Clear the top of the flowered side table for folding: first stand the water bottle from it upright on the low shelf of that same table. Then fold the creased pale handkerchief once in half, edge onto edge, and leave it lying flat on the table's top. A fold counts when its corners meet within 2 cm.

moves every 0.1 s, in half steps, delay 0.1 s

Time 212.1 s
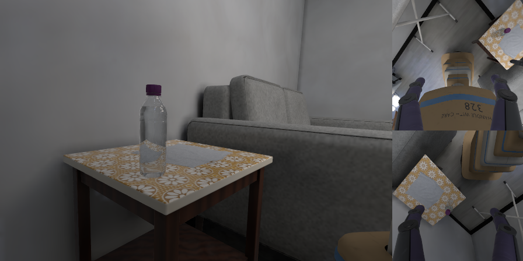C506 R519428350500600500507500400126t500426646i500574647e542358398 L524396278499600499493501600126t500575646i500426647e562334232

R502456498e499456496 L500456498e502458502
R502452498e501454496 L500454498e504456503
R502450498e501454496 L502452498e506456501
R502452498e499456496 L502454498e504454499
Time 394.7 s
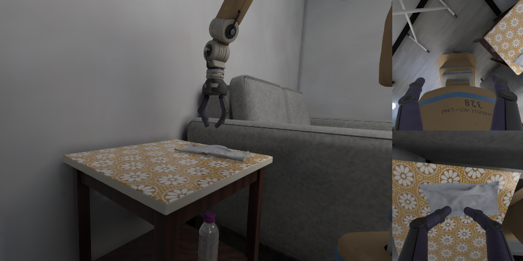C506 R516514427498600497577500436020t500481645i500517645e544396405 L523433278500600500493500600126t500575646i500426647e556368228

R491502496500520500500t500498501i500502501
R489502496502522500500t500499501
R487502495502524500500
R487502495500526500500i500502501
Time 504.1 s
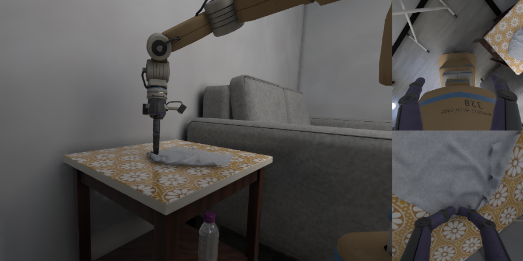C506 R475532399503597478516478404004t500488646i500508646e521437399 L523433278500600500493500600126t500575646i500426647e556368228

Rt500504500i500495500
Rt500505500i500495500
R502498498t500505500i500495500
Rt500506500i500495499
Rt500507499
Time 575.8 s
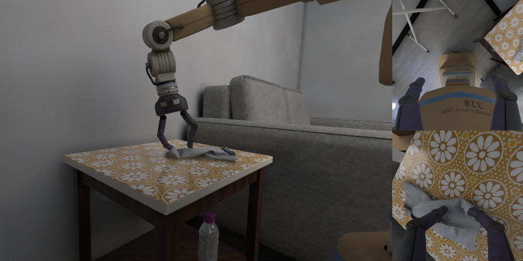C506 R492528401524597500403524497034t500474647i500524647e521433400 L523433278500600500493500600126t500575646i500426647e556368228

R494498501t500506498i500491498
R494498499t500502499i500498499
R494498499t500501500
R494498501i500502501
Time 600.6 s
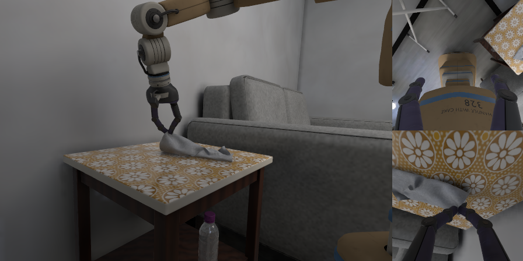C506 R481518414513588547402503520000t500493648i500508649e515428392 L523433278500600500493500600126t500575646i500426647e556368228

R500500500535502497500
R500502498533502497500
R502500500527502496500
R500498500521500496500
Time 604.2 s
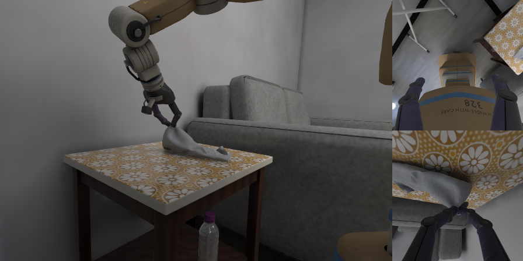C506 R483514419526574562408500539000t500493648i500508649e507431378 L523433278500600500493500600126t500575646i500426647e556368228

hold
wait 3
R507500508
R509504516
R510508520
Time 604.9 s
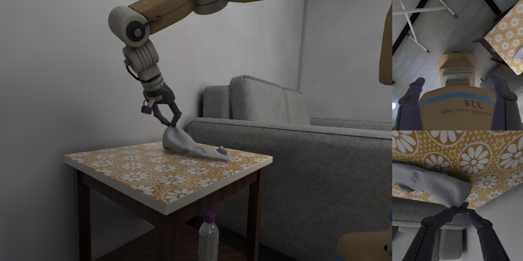C506 R484514420526574562408500539000t500493648i500508649e508432379 L523433278500600500493500600126t500575646i500426647e556368228

R510506520
R510506520
R508506520
R508508520
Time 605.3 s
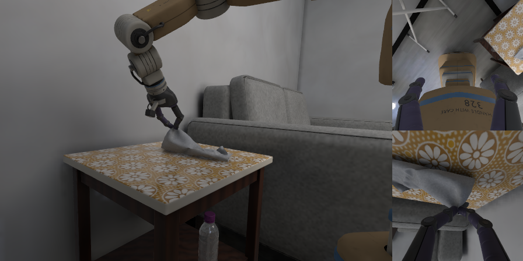C506 R485517425527574562408500539000t500493648i500508649e509433381 L523433278500600500493500600126t500575646i500426647e556368228

R508508518
R508510518
R508510518
R509510516
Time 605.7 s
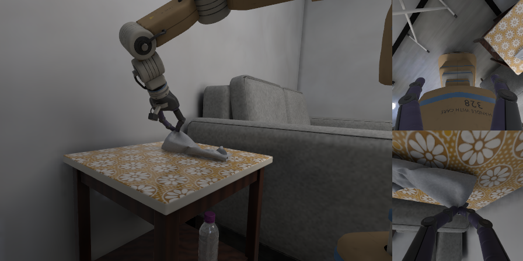C506 R486519429527574562408500539000t500493648i500508649e509435382 L523433278500600500493500600126t500575646i500426647e556368228

R509512516
R507512516
R507510514
hold
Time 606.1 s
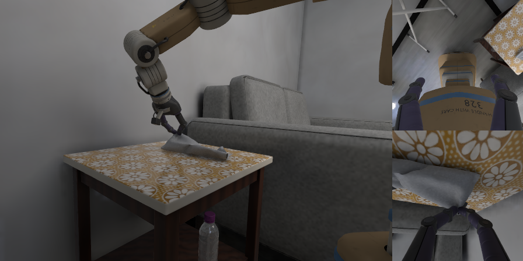C506 R487523433527574562408500539000t500493648i500508649e510438383 L523433278500600500493500600126t500575646i500426647e556368228

R504500501
R502496498
hold
hold
hold
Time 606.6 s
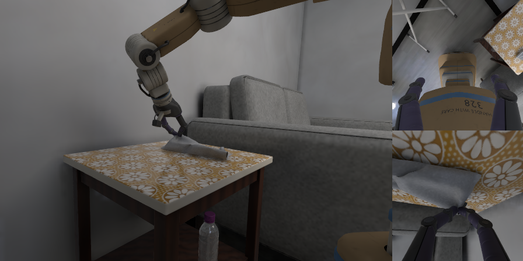C506 R487523433526574562408500539000t500493648i500508649e510438384 L523433278500600500493500600126t500575646i500426647e556368228

hold
R502504498
R502512500
R502516498
R502516498500498500500
R504512493
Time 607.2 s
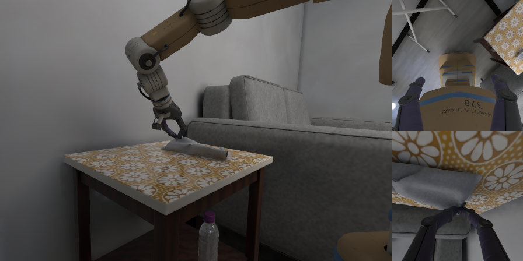C506 R487526434527574562408500539000t500493648i500508649e510441382 L523433278500600500493500600126t500575646i500426647e556368228

R505510487500500502500
R501506484495500503500
R500504482491500504500
R500502482487500505500
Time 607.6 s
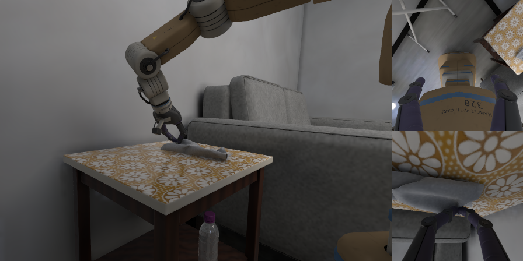C506 R487529432525575561408500539000t500493648i500508649e510442382 L523433278500600500493500600126t500575646i500426647e556368228

R501502484487500505500
R502500490491500504500
hold
hold
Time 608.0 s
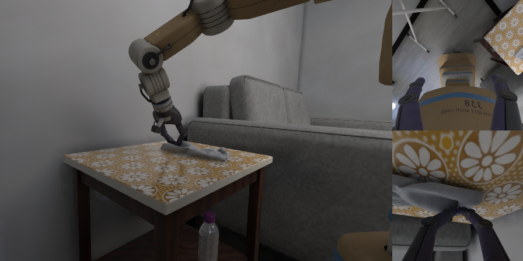C506 R487531429523581554408500539000t500493648i500508649e512440386 L523433278500600500493500600126t500575646i500426647e556368228

R502496498
hold
R504496503
R505494507
R504494509
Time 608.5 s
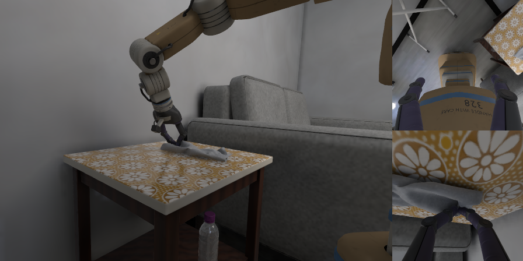C506 R487531429523581554408500539000t500493648i500508649e512440386 L523433278500600500493500600126t500575646i500426647e556368228

R502494509e502514502
R504496509e503518505
R504496509
R503494505
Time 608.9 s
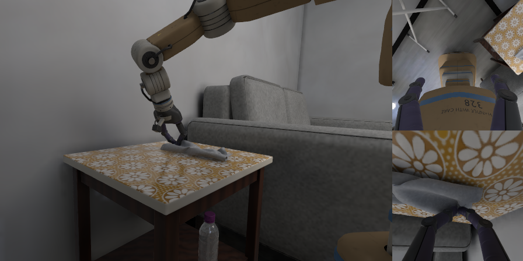C506 R487531432523581554408500539000t500493648i500508649e513441388 L523433278500600500493500600126t500575646i500426647e556368228

hold
R504496499
R504496499500502500500
hold
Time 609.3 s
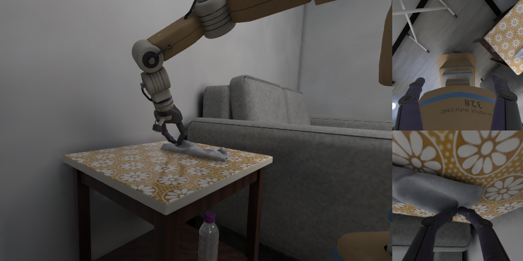C506 R487530432523581554408500539000t500493648i500508649e513441388 L523433278500600500493500600126t500575646i500426647e556368228

hold
R501496494491492502500
R498496489485486505500
R498496489480482506500e526482542
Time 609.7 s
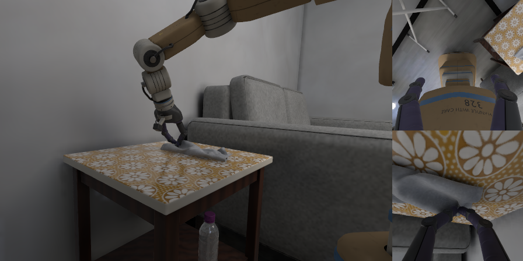C506 R487531431519584550406501535000t500493648i500508649e515439392 L523433278501600500493500600126t500575646i500426647e556368228

R496496489479482504500e531488537
R496496489478482506500e531490537
R496496489476480505500e535494538
R496496489476480505500
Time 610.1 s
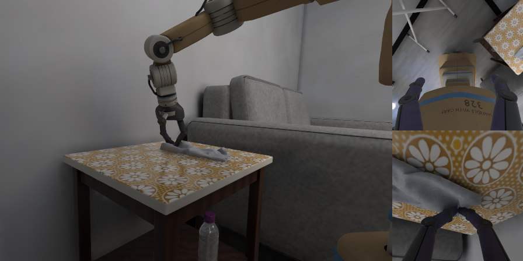C506 R485531428510592539402502521000t500493648i500508649e522436400 L523433278501600500493500600126t500575646i500426647e556368228

R494498491474480507500
R493498492474480507500
R495498495478480506500
R497498495487488503500
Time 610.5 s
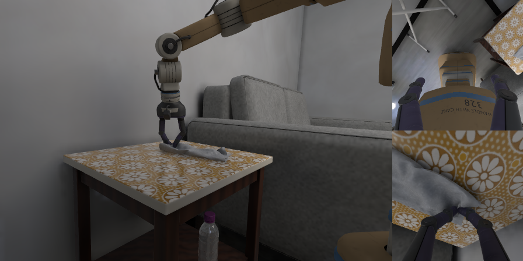C506 R484531427502597523400500507000t500493648i500508649e528435406 L523433278500600500493500600126t500575646i500426647e556368228

hold
R502496498
hold
hold
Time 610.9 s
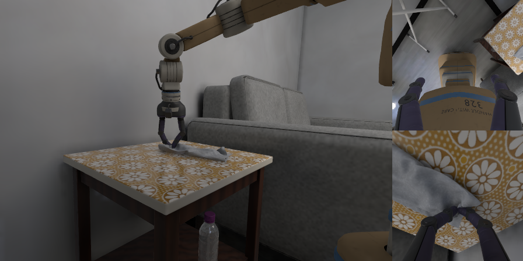C506 R483532427501598521400500505000t500493648i500508649e529435406 L523433278500600500493500600126t500575646i500426647e556368228

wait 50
R501496504504500501500
R500496508510500500500
R502496511512500501500
R501494513514500501500
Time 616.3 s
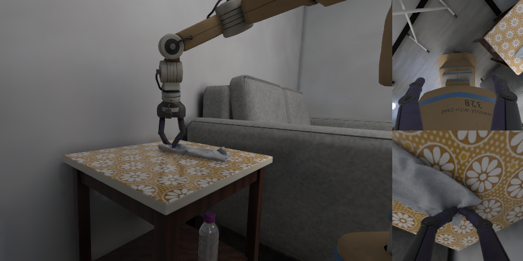C506 R483532428501597524400500505000t500493648i500508649e528435406 L523433278500600500493500600126t500575646i500426647e556368228

R501494513513500499500
R500496510513500499500
R501496506
hold
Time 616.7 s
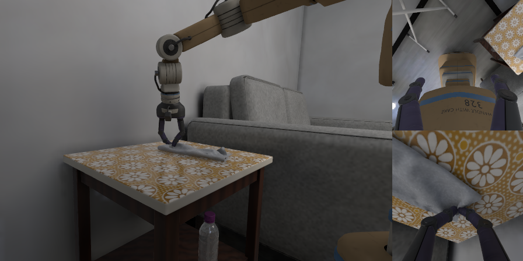C506 R483531431502594533400500505000t500493648i500508649e527435405 L523433278500600500493500600126t500575646i500426647e556368228

hold
hold
R504488493
R503478486502500500500
R503472484
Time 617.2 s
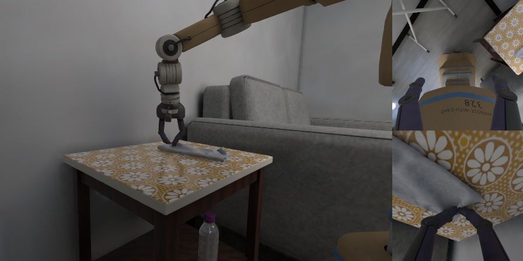C506 R483531431502594534400500505000t500493648i500508649e527435405 L523433278500600500493500600126t500575646i500426647e556368228

R501472484504500501500
R502472482506498499500
R502472482508496500500
R503472484508496500500
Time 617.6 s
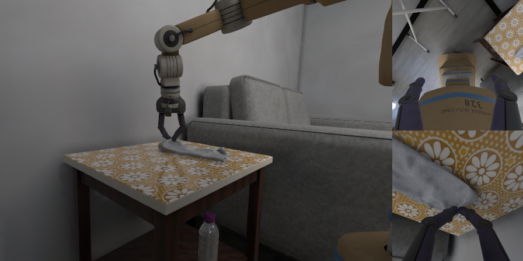C506 R483526427501593537400499504000t500493648i500508649e528432406 L523433278501600500493500600126t500575646i500426647e556368228

R503470484510498500500
R503470486511496498500
R504470489511496498500
R506470493508496500500
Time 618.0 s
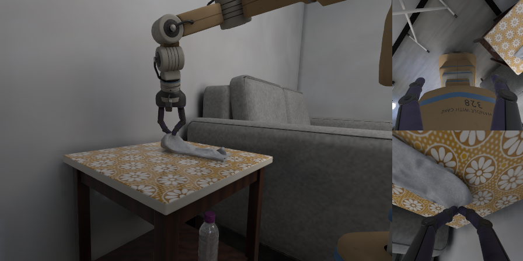C506 R483520425500590543400499501000t500493648i500508649e527430405 L523433278501600500493500600126t500575646i500426647e556368228

R506470493508498500500
R505470495508498500500
R505472495508498500500
R504482499
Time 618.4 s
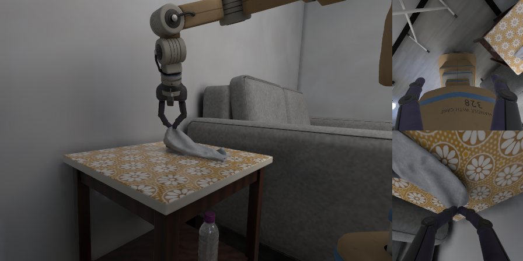C506 R484514424499587549400500499000t500493648i500508649e527427405 L523433278501600500493500600126t500575646i500426647e556368228

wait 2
R502496498
hold
R502496500
R505502507502500498500
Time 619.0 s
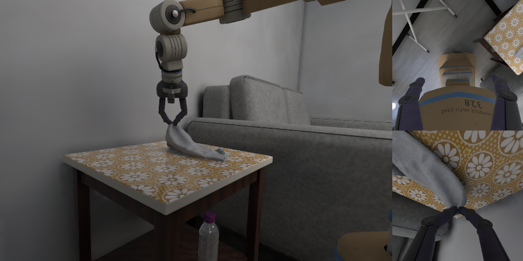C506 R484513424499587550400500499000t500493648i500508649e527427405 L523433278500600500493500600126t500575646i500426647e556368228

R507508514504500499500
R509510516506500499500
R510510519506502501500
R508512518506502501500
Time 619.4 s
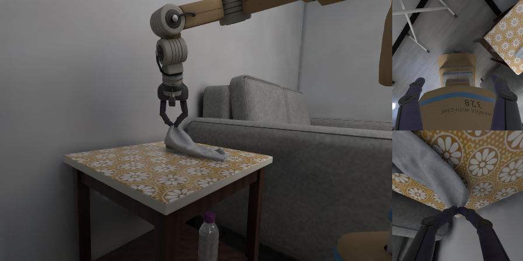C506 R485515427500585553400501499000t500493648i500508649e527429405 L523433278500600500493500600126t500575646i500426647e556368228

R508512518506500501500
R507514516506500499500
R507516516506502499500
R505516513506502501500
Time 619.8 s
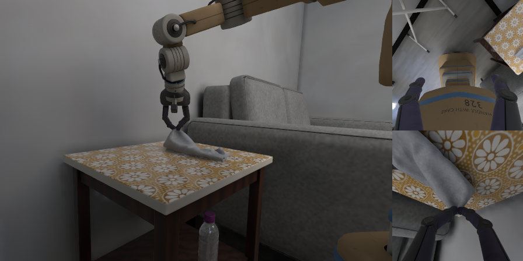C506 R487518431501583556400501500000t500493648i500508649e527431405 L523433278500600500493500600126t500575646i500426647e556368228

R505516513506502501500
R503516513
R503516513502500500500
R504516511e493510494
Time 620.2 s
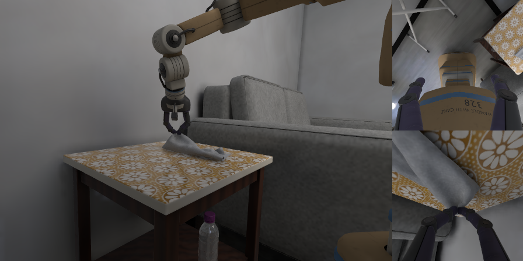C506 R487523434501581559400501501000t500493648i500508649e526434405 L523433278500600500493500600126t500575646i500426647e556368228

R504516509e495506495
R503508505
hold
hold
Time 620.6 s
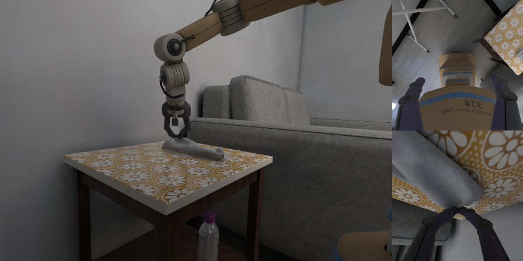C506 R487526436501581559400500501000t500493648i500508649e526434404 L523433278500600500493500600126t500575646i500426647e556368228

hold
hold
hold
R500496498
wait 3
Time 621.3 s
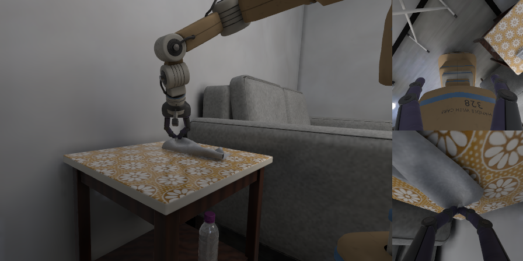C506 R487526436501581559400500501000t500493648i500508649e526434404 L523433278500600500493500600126t500575646i500426647e556368228

R506500499
R510506500
R509510498498504498500
R508510493497506495500
R504506489497504493500
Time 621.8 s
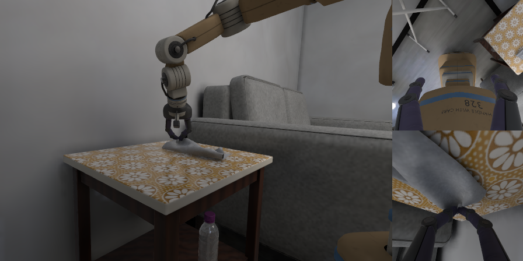C506 R489528436503581558400501503000t500493648i500508649e525436403 L523433278500600500493500600126t500575646i500426647e556368228

R501504486495504493500
R499504484
R499504484
hold
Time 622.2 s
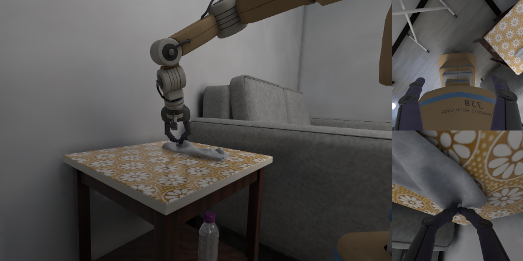C506 R489530433507583556400505505000t500493648i500508649e523437401 L523433278500600500493500600126t500575646i500426647e556368228

hold
R502496498
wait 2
Rt500504497i500492496
Rt500497498i500501497
Rt500492499i500507498
